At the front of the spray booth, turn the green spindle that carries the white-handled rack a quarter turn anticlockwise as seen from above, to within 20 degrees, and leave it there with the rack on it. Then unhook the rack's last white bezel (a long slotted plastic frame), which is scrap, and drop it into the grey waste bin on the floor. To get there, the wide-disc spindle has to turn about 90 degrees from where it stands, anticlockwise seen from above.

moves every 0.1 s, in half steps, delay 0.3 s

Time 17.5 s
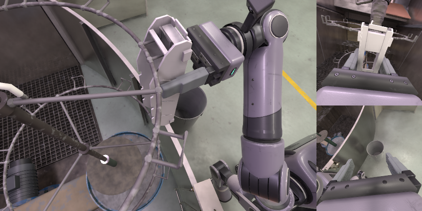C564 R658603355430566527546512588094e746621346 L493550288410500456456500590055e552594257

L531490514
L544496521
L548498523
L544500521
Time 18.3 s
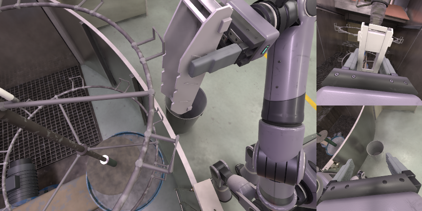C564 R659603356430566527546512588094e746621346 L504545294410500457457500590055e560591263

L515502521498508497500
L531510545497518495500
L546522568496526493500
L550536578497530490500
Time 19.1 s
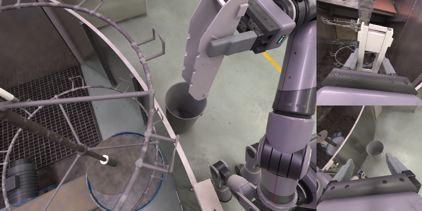C564 R659603355430566527546512588094e746621346 L515551309403505475476504597055e562591265

L519592561498520492500e474518506
L519590561498520492500
L519590561498520492500e484516512
L519590561498522492500e488512512
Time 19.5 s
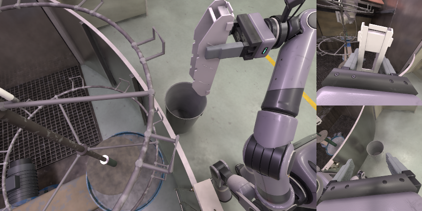C564 R658603355430566527546512588094e746621346 L520570324401510493493506600055e556594266

L519590561498522492500e486516515
L519592561498522492500
L519590561498522492500
L521590560498522492500
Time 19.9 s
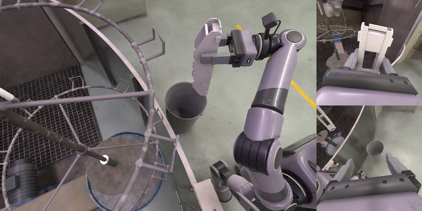C564 R659603355430566527546512588094e746621346 L525589337401515508509508599055e553597268

L521590560498522492500
L522590561498522492500
L522590561498522492500
L524590560496522493500e494530529
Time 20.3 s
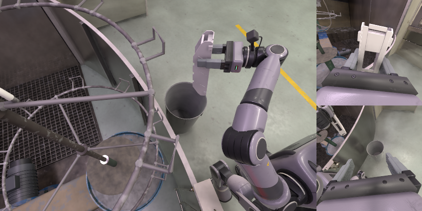C564 R659603355430566527546512588094e746621346 L529609350405520523525508596055e549603273

L523590559496522493500e497530530
L523590559499522494500e495534531
L521590560499522494500e493538532
L523592559498522492500e496540533
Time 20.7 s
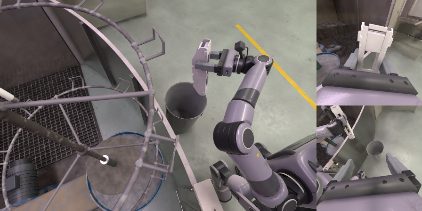C564 R658603356430566527546512588094e746621346 L533629363411526538541508591055e546610280

L523592559498522492500e498542532
L523592556499522494500e500544532
L521592552499520494500e502544531
L519594549499518494500
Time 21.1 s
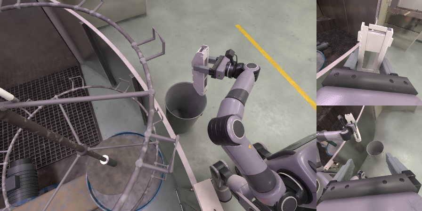C564 R658603355430566527546512588094e746621346 L538648376420531551555507583055e545618287

L518596547497518495500
L517598546497518495500
L514598540499516494500
L514600536499516494500e511552526
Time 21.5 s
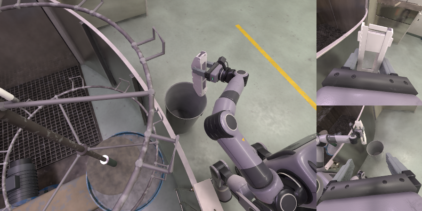C564 R659603355430566527546512588094e746621346 L542669388429535561567505574055e546628294

L512600532500514496500
L510602529498512497500
L506604522498510497500
L504604519501510497500
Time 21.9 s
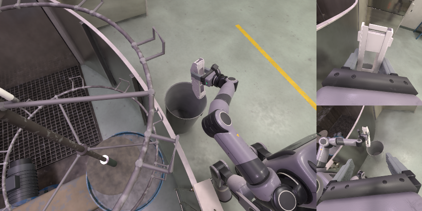C564 R658603355430566527546512588094e746621346 L545691397438538569575503566055e547640300

L502604515499510498500e520562514
L500606512499508498500
L500604507499506498500
L499606505499506498500
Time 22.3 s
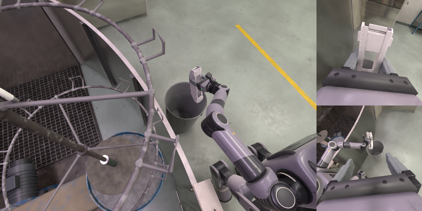C564 R659603355430566527546512588094e746621346 L547713402445540573580502560055e550654304

L497606506499506498500
L499604505499506498500
L499584505
L499560505502504499500
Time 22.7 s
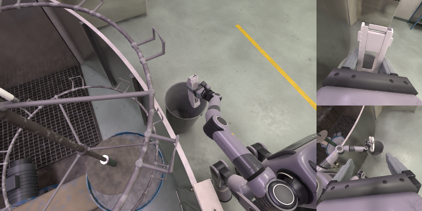C564 R658603355430566527546512588094e746620346 L546740404450542576584501555055e558674306

L499532503
L498508501500500500500
hold
hold
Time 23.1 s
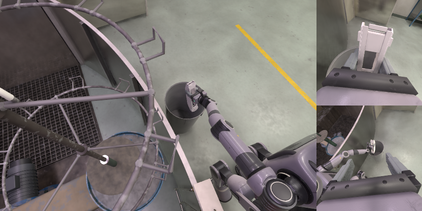C564 R658603356430566527546512588094e746620346 L547753405453542578585500552055e568683307

hold
hold
hold
L498498501
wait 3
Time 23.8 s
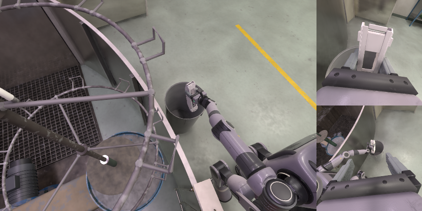C564 R658603355430566527546512588094e746620346 L546754405452542577585500552055e569684307

L500498500500500500538
hold
L500500500
hold
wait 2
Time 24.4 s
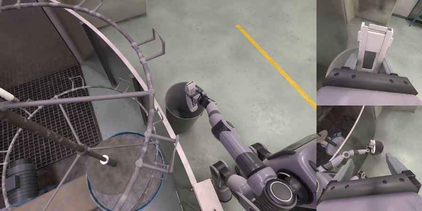C564 R659603355430566527546512588094e746620346 L546753405452542577585500553061e569684307

L502492496
L509474488500498500500
L512454477500496500500
L518440467500494500500
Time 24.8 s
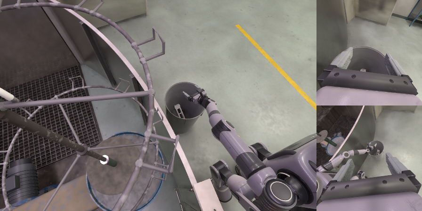C564 R659603356430566527546512588094e746620346 L546753405452542577585500552093e568683307

L522430462500492500500
L524426461500492500500e463426496
L521426460500494500500e473426497
L521428460500494500500
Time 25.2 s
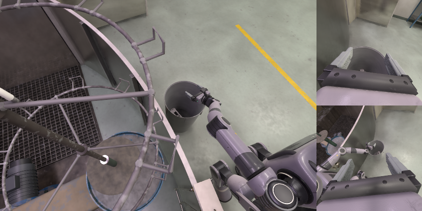C564 R658603355430566527546512588094e746621346 L550743399450542576583500555093e560673308

L518436464500494500500
L513450471498494501500
L509466483
L505484493500498500500
